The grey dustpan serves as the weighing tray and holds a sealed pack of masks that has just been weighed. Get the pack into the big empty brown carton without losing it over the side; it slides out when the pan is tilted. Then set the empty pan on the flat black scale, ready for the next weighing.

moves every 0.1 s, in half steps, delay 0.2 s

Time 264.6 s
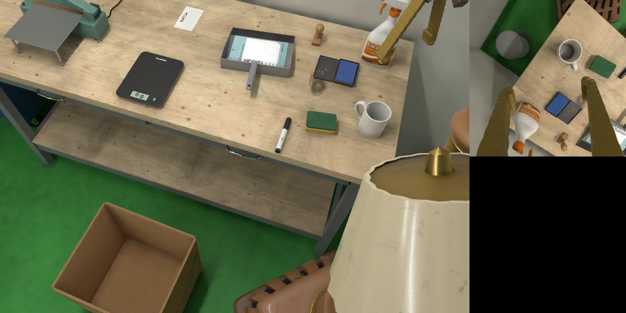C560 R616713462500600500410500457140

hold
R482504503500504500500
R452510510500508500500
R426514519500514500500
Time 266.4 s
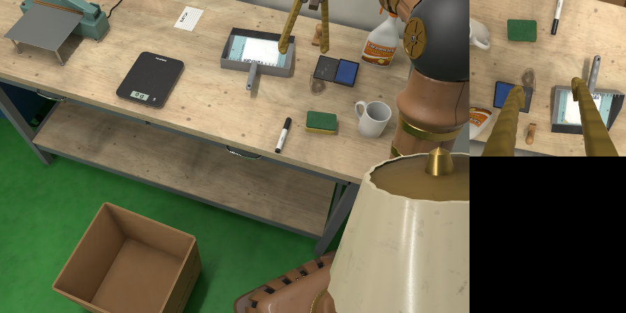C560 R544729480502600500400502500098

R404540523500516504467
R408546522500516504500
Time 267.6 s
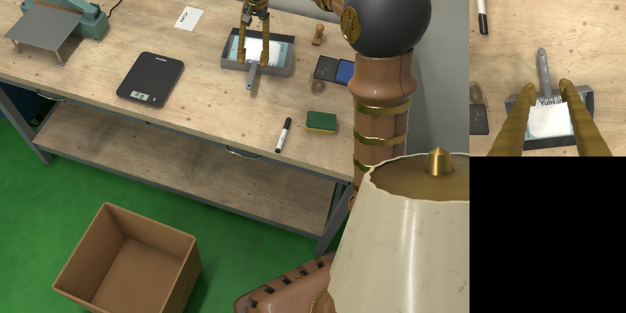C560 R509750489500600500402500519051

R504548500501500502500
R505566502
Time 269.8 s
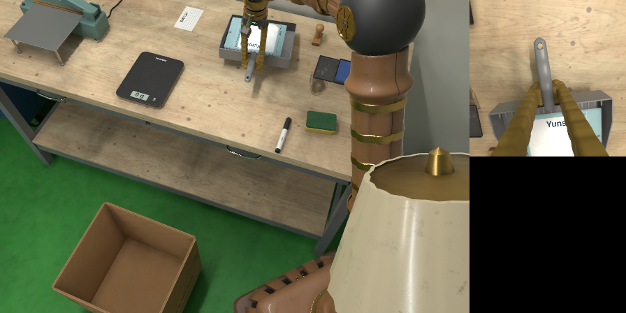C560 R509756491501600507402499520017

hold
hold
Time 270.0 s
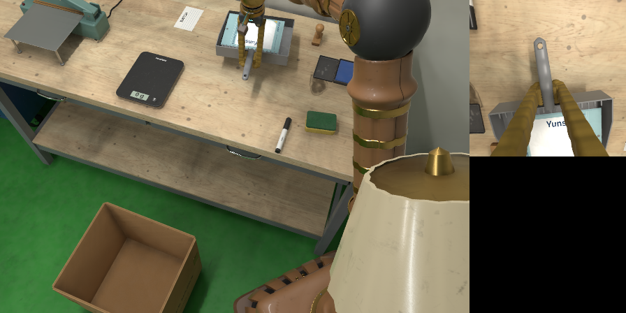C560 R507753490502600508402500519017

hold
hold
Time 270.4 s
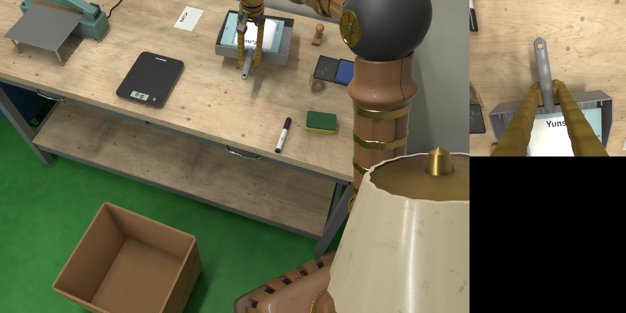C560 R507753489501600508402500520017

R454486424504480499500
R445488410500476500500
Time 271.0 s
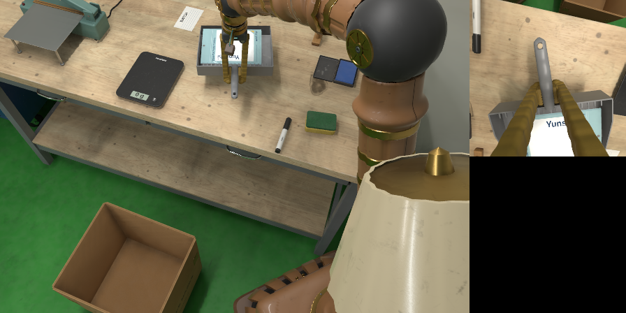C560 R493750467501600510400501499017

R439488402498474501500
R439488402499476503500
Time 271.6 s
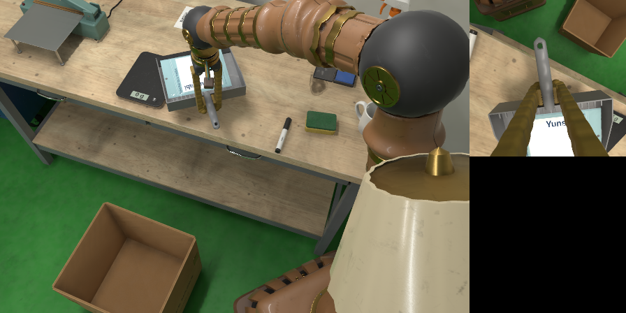C560 R472747433499600510405502469017

R439506402499474503500
R439510402497474503500
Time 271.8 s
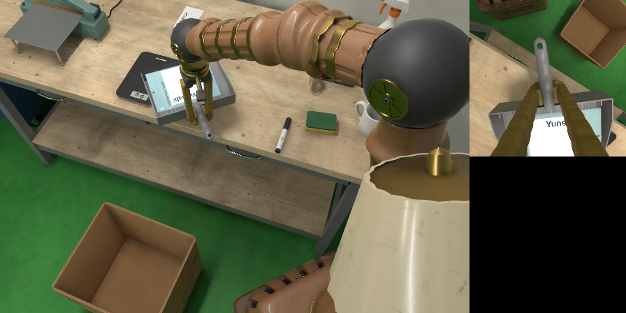C560 R465747422498600510409502460017

R438516404497476503500
R440522403496476501500
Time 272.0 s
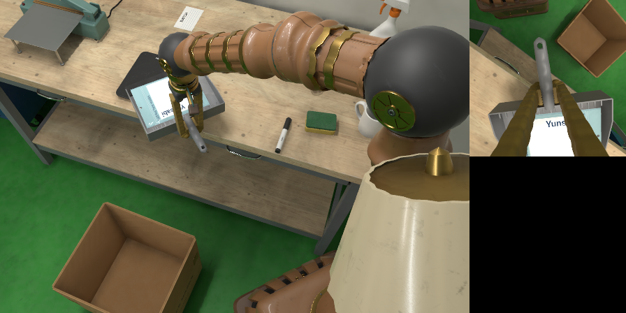C560 R461748415497600509412502453017

R440528403498474501500
R441534405497474503500
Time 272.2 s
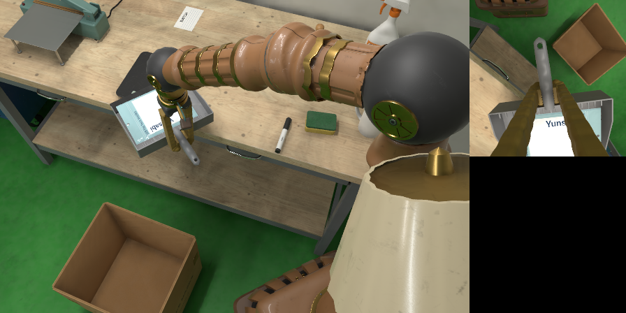C560 R454750404497600508416502445017

R443544411497476503500
R446552414496478501500
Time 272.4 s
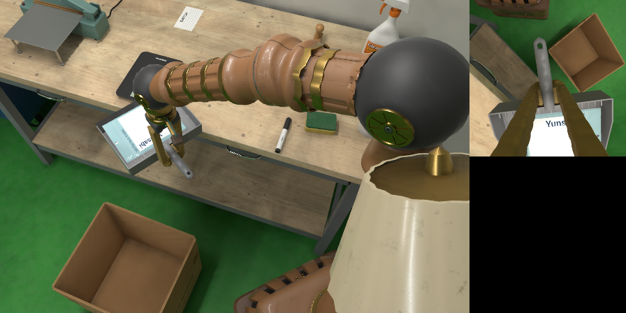C560 R446755392497600508424502435017

R448560418496478501500
R451568421496478501500
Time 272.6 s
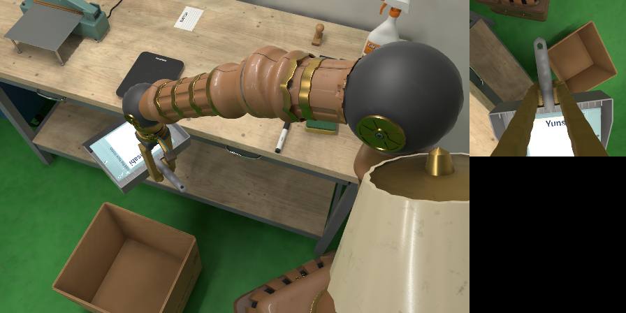C560 R442759385496600507428502430017

R454578428497478503500
R459584435496480501500
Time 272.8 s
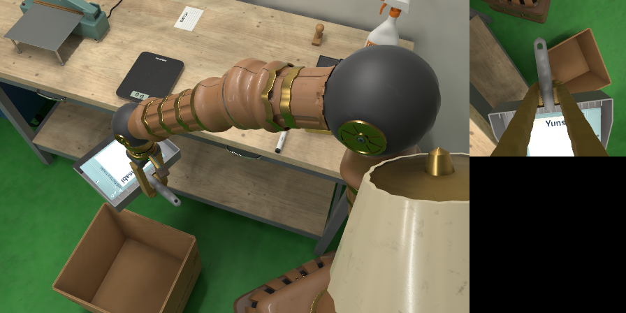C560 R435768374497600505436502423017

R464590441496484501500
R468596448498484501500
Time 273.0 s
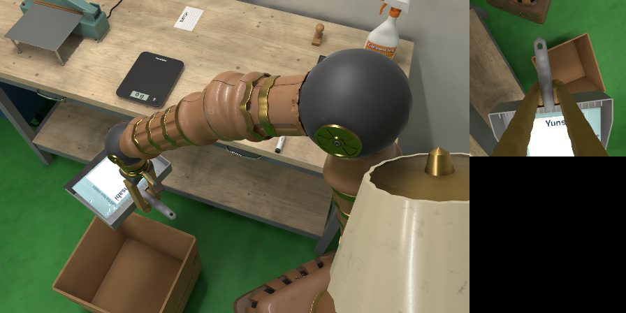C560 R431777367497600504442502418017

R471602455498486501500
R476606462498488501500
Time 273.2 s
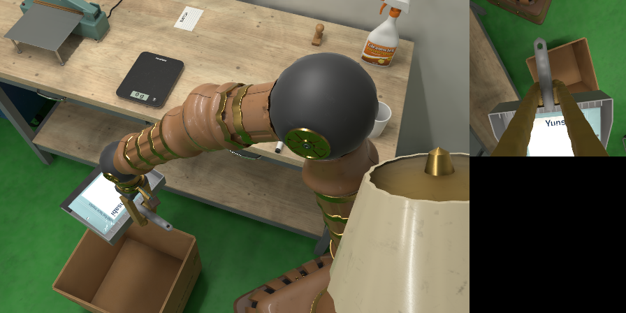C560 R428784363497600504446502416017

R480608467498488501500
R483610474498490501500
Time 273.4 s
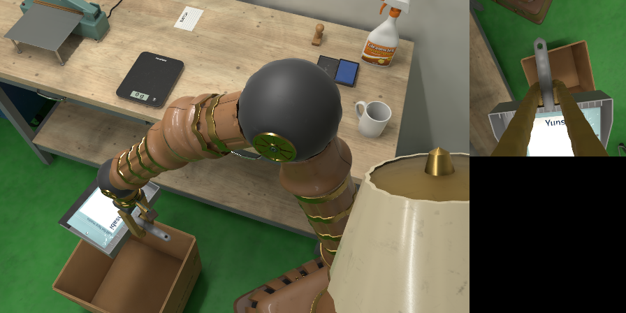C560 R425798357499600503452502413017

R486612480498492501500
R490612485498494501500
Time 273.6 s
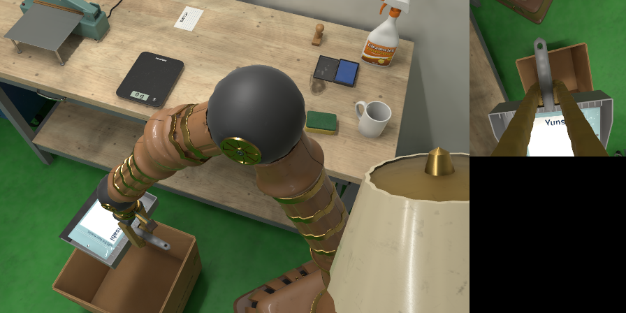C560 R424807355499600502455502411017

R494614490498494501500
R495614493500494500500
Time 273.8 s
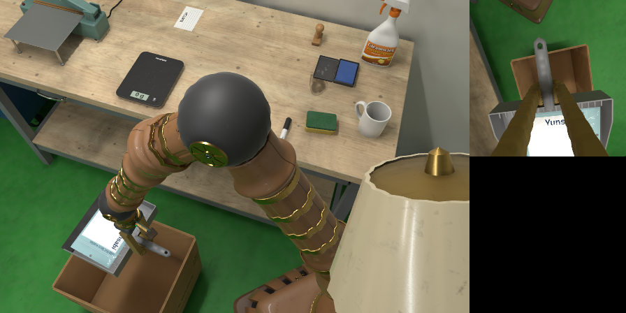C560 R422819353500600501457501410017

R499614496500496500500
R499614498500498500500
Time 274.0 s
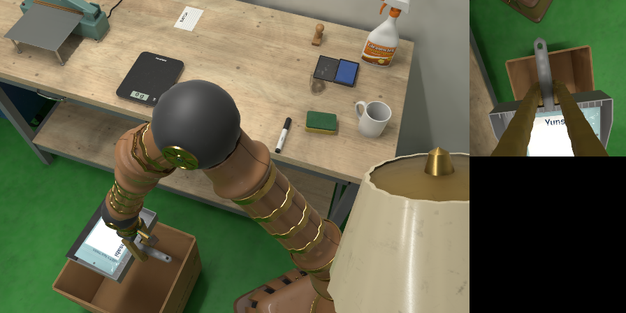C560 R421834352501600501460501408017

R500614500497498499500
R500612500498496494500
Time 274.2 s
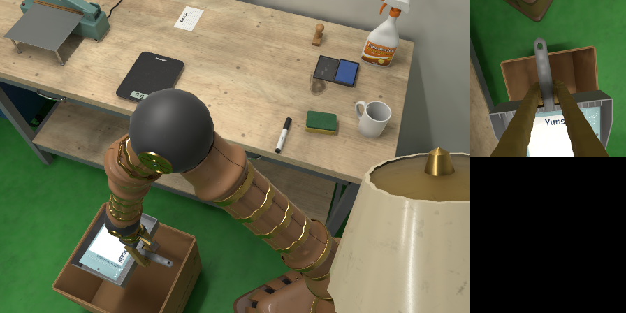C560 R421844351502600500461501408017

R501610502495498487500
R500606500492498480500
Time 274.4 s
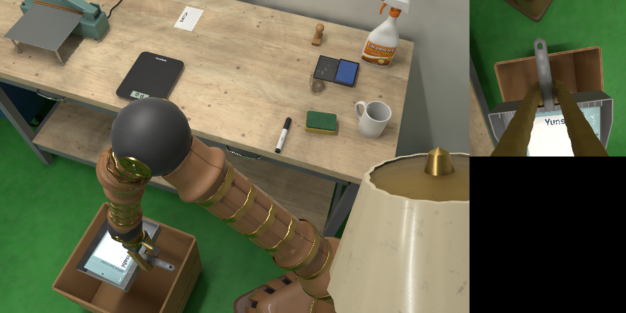C560 R421859351505600499462501407017

R500588500490498474500
R498566501489500472500
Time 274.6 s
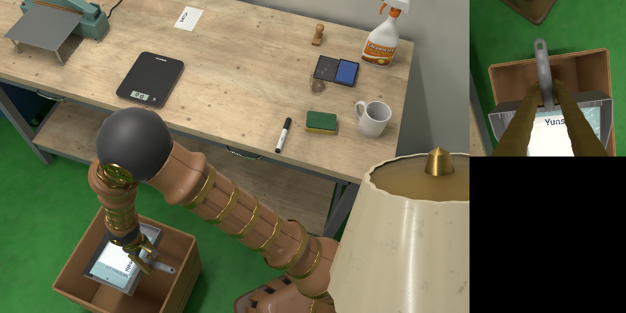C560 R421868351511599496462501407017

R498554501488502470500
R498554501487500468500
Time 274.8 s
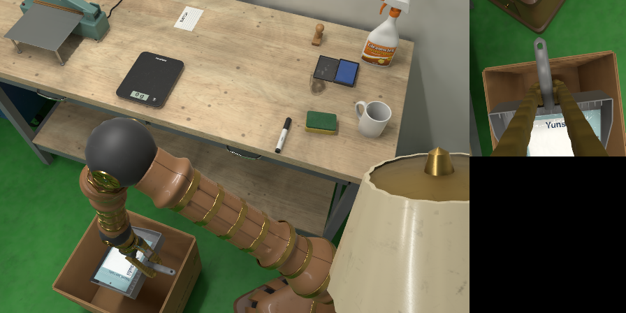C560 R421878351526596491463501407017

R500556500487500468500
R500556500487500468500
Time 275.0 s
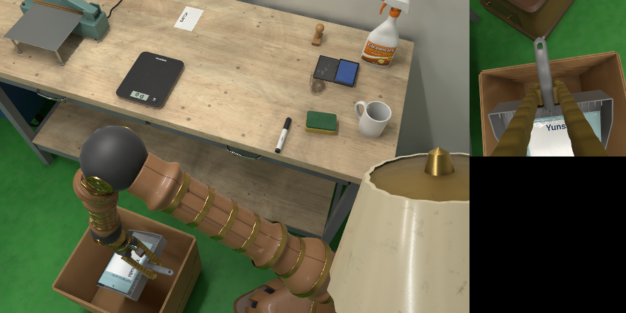C560 R421883351535593487463501407017

R498556501488500470500
R498554501488500470500
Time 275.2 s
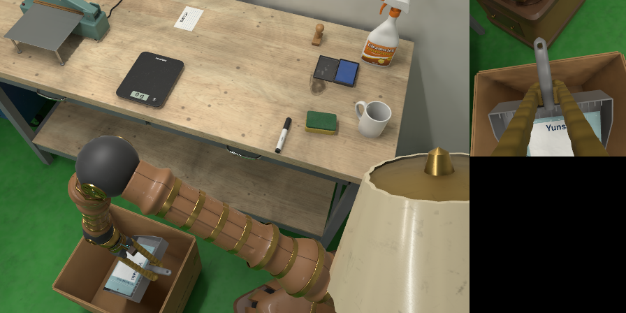C560 R421890351550585481463501407017

R500548500489500472500
R500540500491500478500
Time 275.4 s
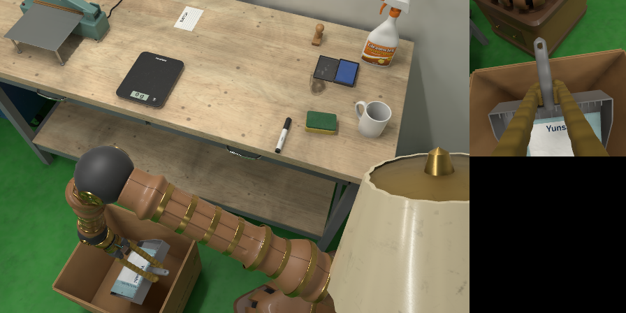C560 R421896351559577477463501407017

R498524501496500489500
hold
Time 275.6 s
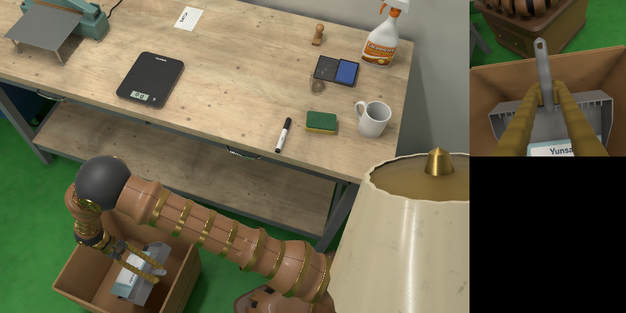C560 R421901351567570474463501407017

hold
hold
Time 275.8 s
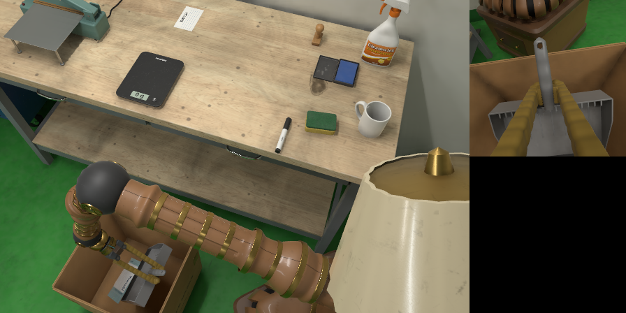C560 R421902352568569474463501407017

hold
R499462498503502514500
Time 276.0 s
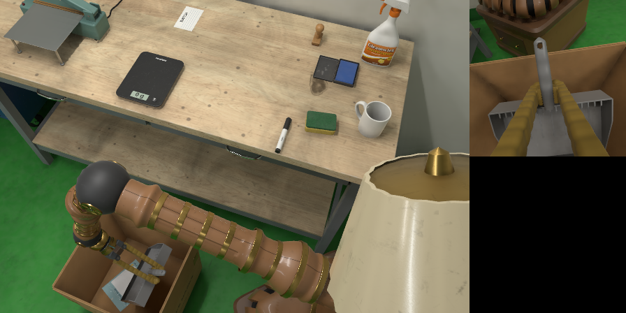C560 R421902351567569474463501407017

R499426498506502526500
R496408501510500530500
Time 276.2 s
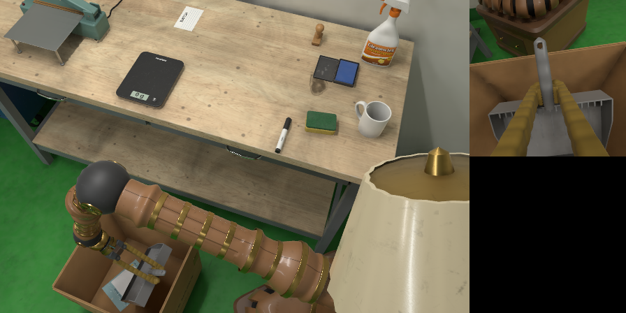C560 R421902351567569474463501407017

R498410501511500528500
R496408501511500528500
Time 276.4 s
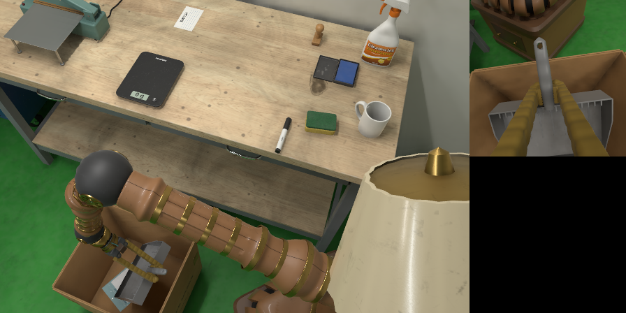C560 R421893351558577476463499407017

R496404501511500528500
R498402501511502528500
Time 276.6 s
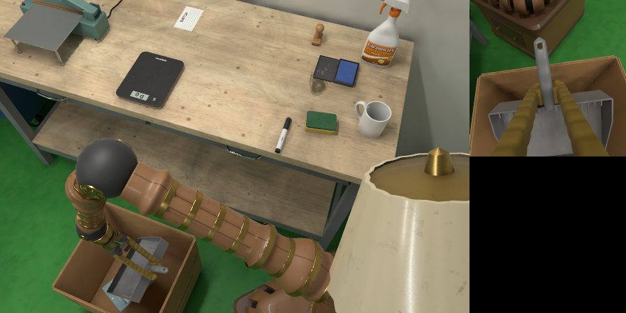C560 R421881351548586480463499407017

R498398501510504526500
R496396501510506526500
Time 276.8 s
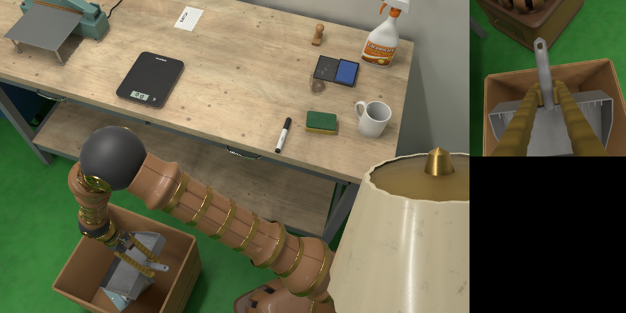C560 R421871351538591484462499407017

R496392501512510523500
R498390501512516523500
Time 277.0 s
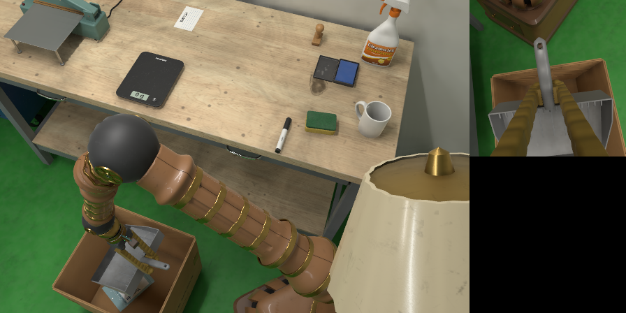C560 R420860352529595487460499408017

R498388501510516520500
R498384501507516517500
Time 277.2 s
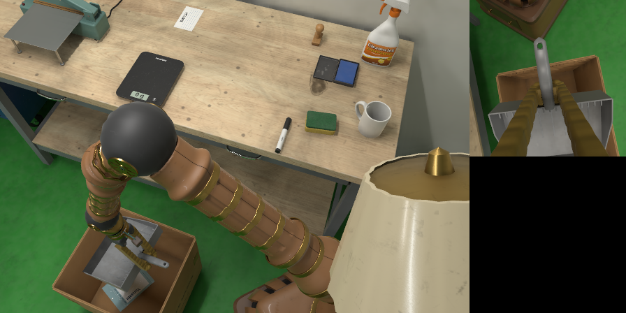C560 R420848352520598490455500411017

R498382501506518510500
R499382503505520507500
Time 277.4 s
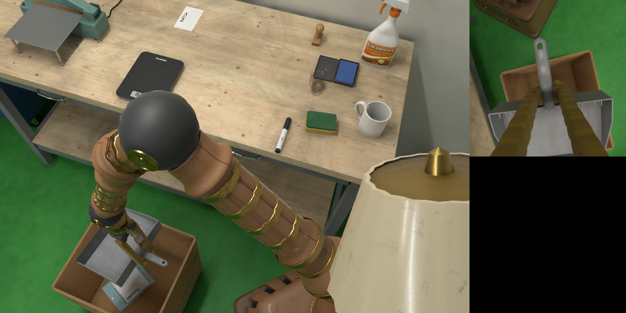C560 R420839352514599491451499413017

R500384504504518505500
R499384509502518506500
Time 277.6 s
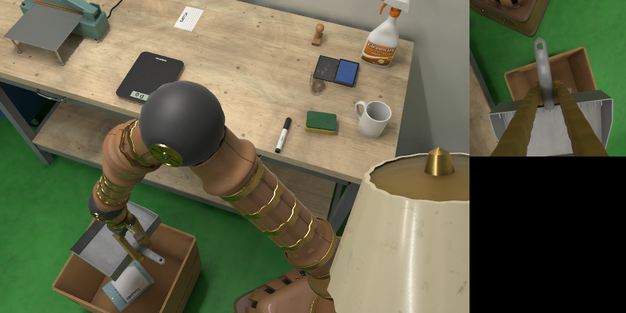C560 R420823352510599493443500418017

R500384515504520505500
R497386520503522503500
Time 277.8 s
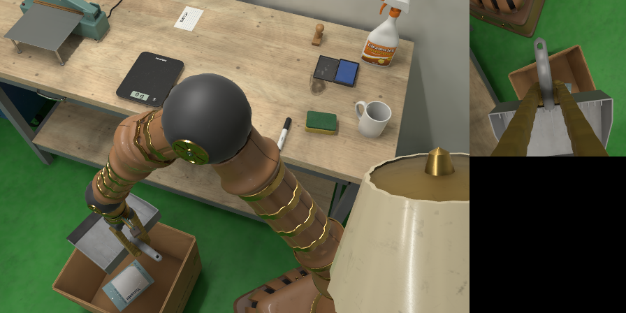C560 R420814352508599493440499420017

R499388529503524503500
R497390536503524503500
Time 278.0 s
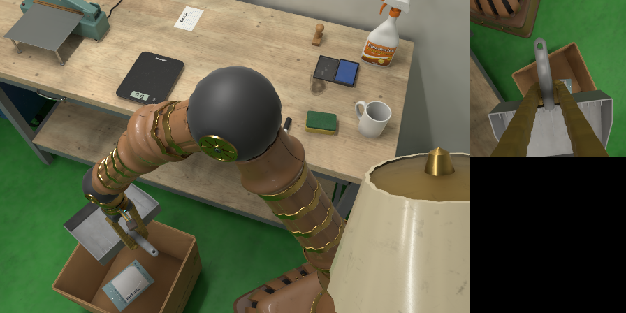C560 R420802354506600494433499426017

R496392545506526504500
R496396553506526504500
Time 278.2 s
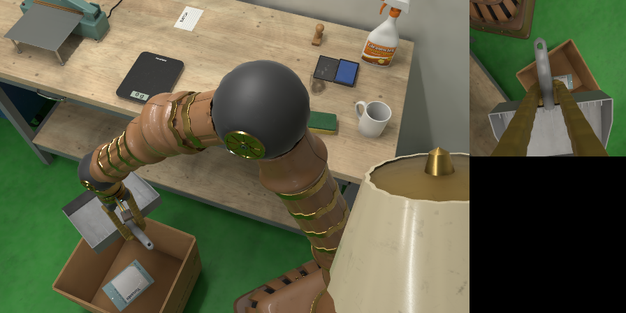C560 R420790358504600494426499432017

R497402564505528502500
R497410572505530502500
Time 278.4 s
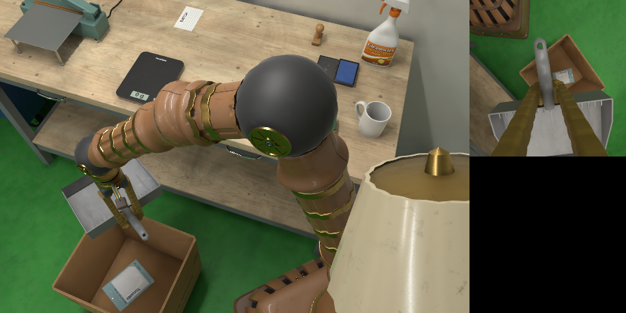C560 R419779363502600495420499440017

R496420581505530502500
R495428590507530501500
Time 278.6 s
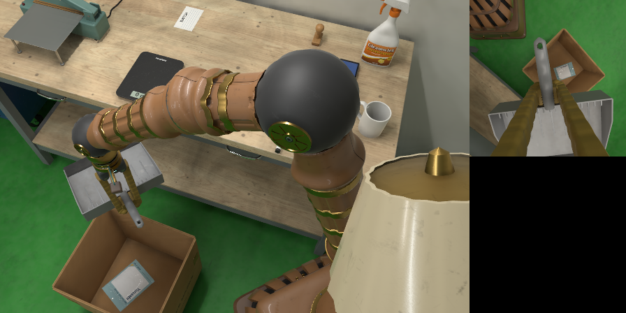C560 R419766372501600496412499452017

R494438597507530501500
R494448604507530501500
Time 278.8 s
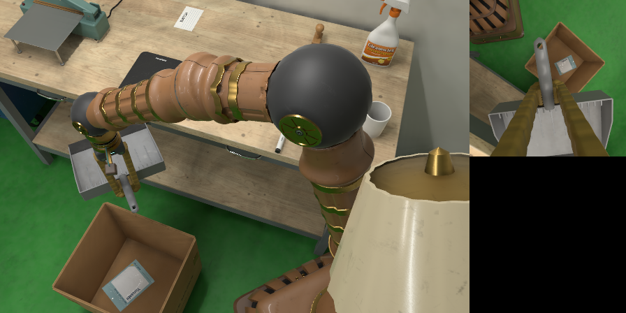C560 R418760379500600497409499459017

R494460610506530500500
R493470613506528500500
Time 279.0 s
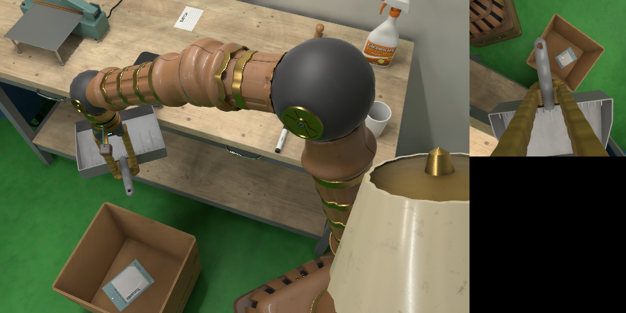C560 R418754389499600498405499470017

R492478615504528500500
R492486615504528500500
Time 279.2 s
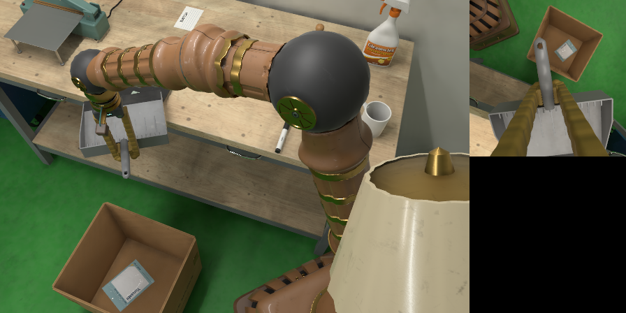C560 R417749404500600499401499484017

R495492616506526500500
R495498616506526500500
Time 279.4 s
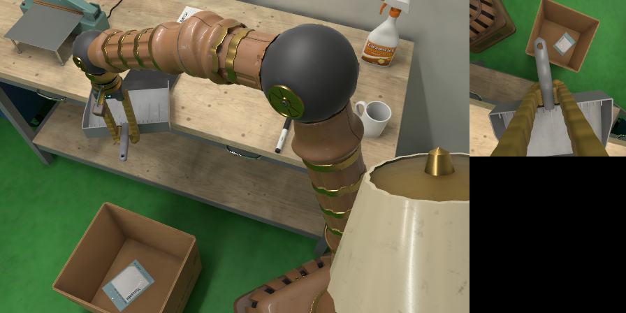C560 R417748413499600499400499492017

R493504617504524500500
R493510617504524500500
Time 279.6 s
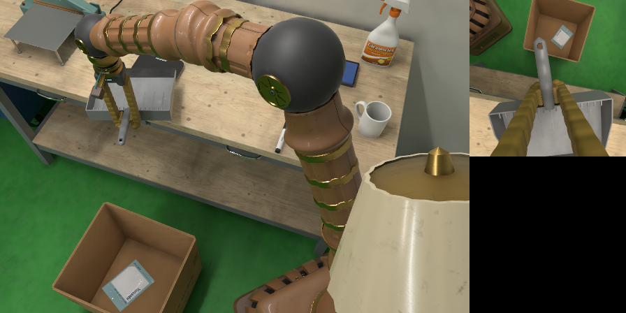C560 R416747429500600500400500505017

R494514614504524500500
R493518613504524500500
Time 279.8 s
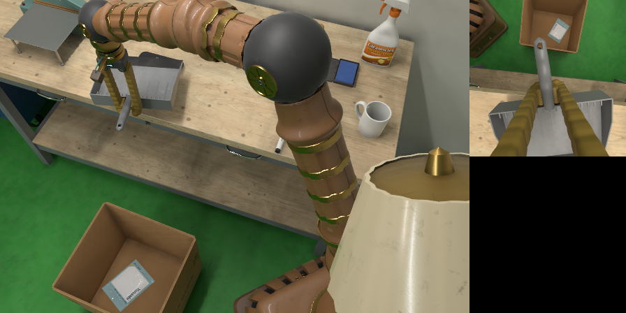C560 R416748438500600499401500511017

R494530608504522500500
R494542599506518500500
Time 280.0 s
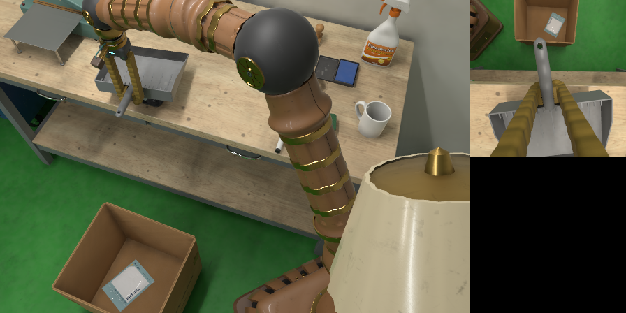C560 R415750453500600500403500523017

R495554573504514500500
R497560542504508500500
